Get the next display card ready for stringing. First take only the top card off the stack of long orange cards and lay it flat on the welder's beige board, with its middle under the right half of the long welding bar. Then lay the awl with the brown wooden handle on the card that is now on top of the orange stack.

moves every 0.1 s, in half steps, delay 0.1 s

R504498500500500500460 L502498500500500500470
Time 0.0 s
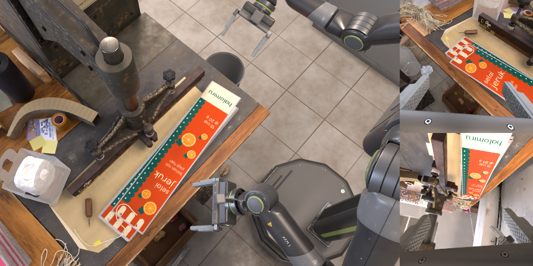C569 R537741419447556436584525451110e626710412 L501747288425566503504501600110e588712229

R504496500503500506460 L494496503
R506494497508498513460 L483490508
R508490497513496523500 L465482514500500498500
R511484495518494534500 L448476520502500496500
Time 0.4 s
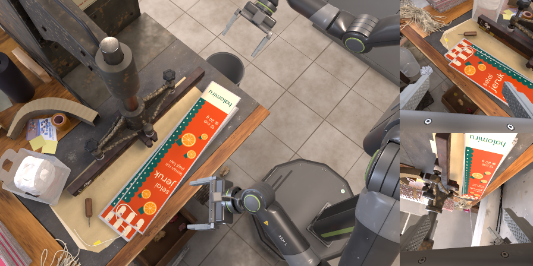C569 R537740419443555438582533454110e628711411 L498746289425566503504501600103e585712229

R515480492525492543500 L432464524
R519476490530492549500 L423450528500500498500
R521472487533494552500 L421436526500498496500
R522468485533494552460 L422428522500496496500
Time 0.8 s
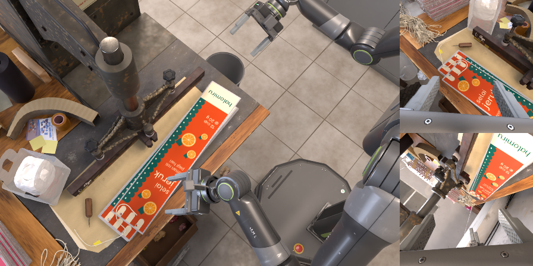C569 R540736417429545445567567468089e636719405 L482737295427568503504500600080e565709232

R524466483534494550460 L428422519500496498500
R528466482534496550460 L433418514500494500500
R528468482532498547465 L445422509500494500500
R524470485529500541500 L459430507500496500500
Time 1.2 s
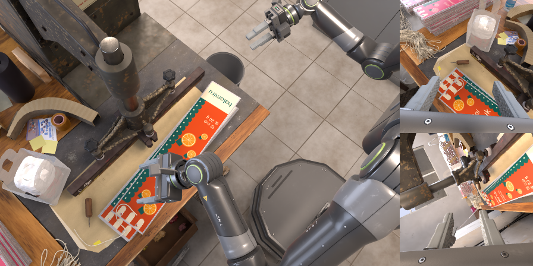C569 R546729414417529453536593492031e647725396 L465720299428570500500500600080e542698236

R519474488522500530500 L472446503500496500500
R513482490515500520500 L484462502
R509490495507500511500 L492478501
R506496497502500504500
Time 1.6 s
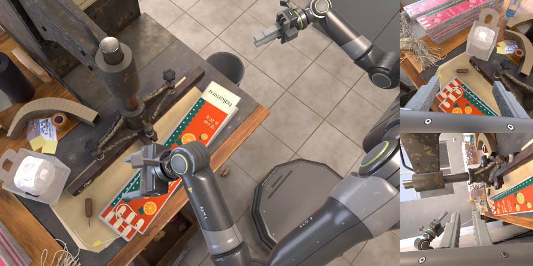C569 R549724411412518457517598507018e653728390 L459709299429570498498500600080e533690238

hold
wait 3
L504496500
R506498501 L506496499
L506496499
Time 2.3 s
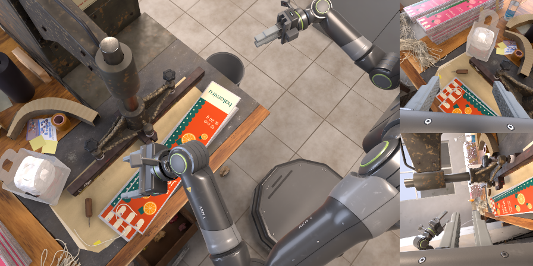C569 R549724411412518457516598508018e653728389 L459709300428570498498500600080e532689238

hold
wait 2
R502500500 L504500500
R502508500e496508502 L504506500e499514506
R504516500e497518504 L504516500e497524506
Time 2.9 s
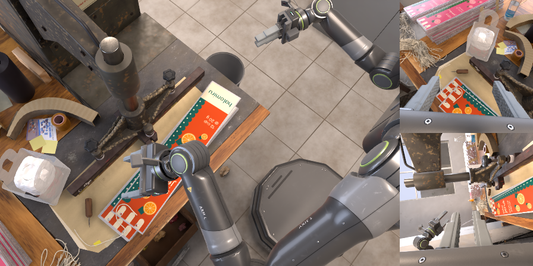C569 R549724411412518457516598508018e654728389 L459709299428570498498500600080e532689238

R504524500e497526504 L502524500e497532506
R502532500e497534504 L502530500e497538506
R502540500e496540502 L504538500e499546506
R504546500e498540502 L504546500e503552506
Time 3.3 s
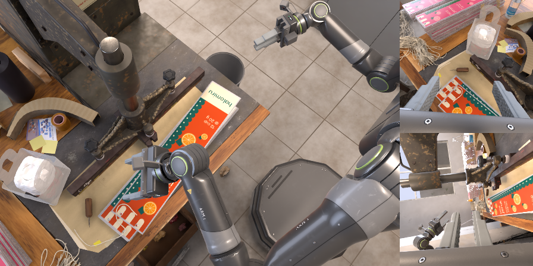C569 R549730411412518457516598508018e654734389 L459715299428570498498500600080e532695238

R504550500e498538502 L504550500e505554507
R504544500e498538502 L504542500e501548508
R502538500e497538504 L504536500e499544506
R502538500e497538504 L502536500e499544506
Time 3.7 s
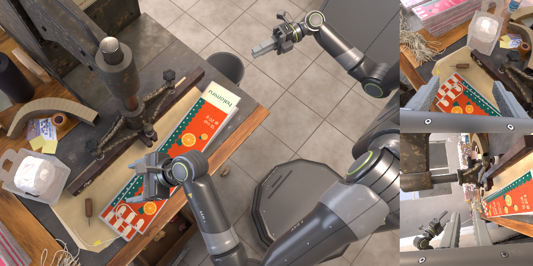C569 R549741411412518457516598508018e654744389 L459726299428570498498500600080e533706238

R502536500e497538504 L502536500e497542506
R504538500e497538504 L504536500e498542504
R504536500e497538504 L504534500e498542504
R504538500e497538504 L504536500e499544506
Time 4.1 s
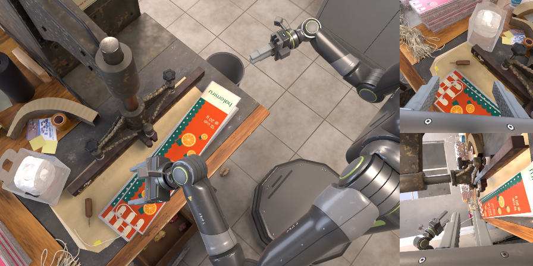C569 R549749411412518457516598508018e654753389 L459735299428570498498500600080e533715238

R502538502e497538504 L504536500e499544506
R502540502e497538504 L502538500e499544506
R502538500e496538502 L502538500e499544506
R504536500e496538502 L504536500e498542504
